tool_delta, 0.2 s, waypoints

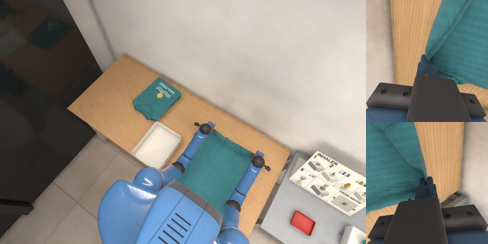R 511 1475 415, 28 87 40, 50 -49 71, 3. L 203 1473 628, 29 87 40, -50 49 -71, 3. Base. Camera 2388, 0 91 42, 100 0 0

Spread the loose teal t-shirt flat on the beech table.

R500511527503500500497 L500489527497500500498 B500500500
